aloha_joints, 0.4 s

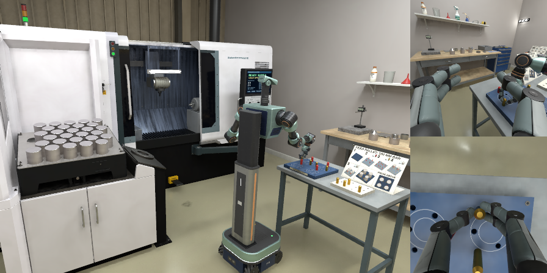R joints 39 -14 52 7 -87 9, 610 -36 73, 3 31 -95, 100 -1 3, 10, tips 0 -14 146, 12 10 146, -12 15 147. L joints -8 31 118 88 -27 37, 558 203 328, 80 -59 0, -59 -80 -1, 66, tips 0 42 145, 12 -41 147, -12 -41 147. Torso joints 810. Base. Camera -1686 -1492 926, 59 77 -25, 80 -60 2
[-0.134, 0.549, 2.058, 1.543, -0.465, 0.638, 0.52, 0.000, 0.042, 0.145, 0.012, -0.041, 0.147, -0.012, -0.041, 0.147, 0.675, -0.240, 0.915, 0.125, -1.526, 0.149, 0.08, 0.000, -0.014, 0.146, 0.012, 0.010, 0.146, -0.012, 0.015, 0.147, 0.810, 0.000, 0.000, 0.000]

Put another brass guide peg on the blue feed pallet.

[-0.134, 0.549, 2.058, 1.543, -0.465, 0.637, 0.53, 0.000, 0.043, 0.145, 0.012, -0.041, 0.146, -0.012, -0.041, 0.146, 0.675, -0.240, 0.915, 0.125, -1.525, 0.149, 0.17, 0.000, -0.021, 0.146, 0.012, 0.019, 0.146, -0.012, 0.022, 0.147, 0.810, 0.000, 0.000, 0.000]
